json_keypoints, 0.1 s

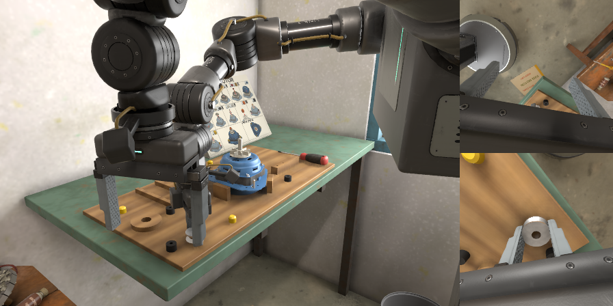R 479 13 26, 0 0 -100, -61 79 0, 37. L 420 272 205, 0 0 -100, 100 1 0, 110. Base. Camera 217 611 430, 27 -91 -32, -96 -29 -1
{"right": {"points": [478.7, 13.2, 145.6, 496.0, -9.6, 25.7, 461.4, 35.2, 25.6]}, "left": {"points": [420.2, 271.9, 325.0, 485.1, 271.9, 205.0, 355.2, 271.2, 205.0]}, "base": [0.0, 0.0, 0.000]}

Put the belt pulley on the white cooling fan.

{"right": {"points": [477.8, -15.6, 174.7, 492.8, -35.4, 54.8, 462.8, 3.5, 54.7]}, "left": {"points": [420.1, 271.5, 325.1, 485.1, 271.6, 205.1, 355.1, 270.9, 205.2]}}
